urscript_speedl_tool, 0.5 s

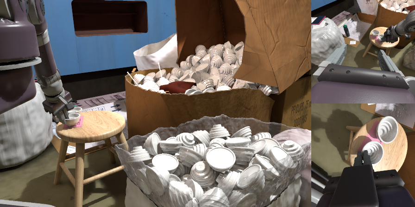R -376 371 926, -4 90 44, 52 -36 78, 8. L -629 176 795, 41 47 78, 83 17 -53, 94. Camera 392, -1 32 95, 100 2 0

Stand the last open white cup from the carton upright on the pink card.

speedl(in_tool([0.000, 0.000, -0.001, 0.00, 0.00, 0.00]), a=5) # right
rq_move(195) # right
speedl(in_tool([0.000, 0.000, 0.000, 0.00, 0.00, 0.00]), a=5) # left
rq_move(0) # left
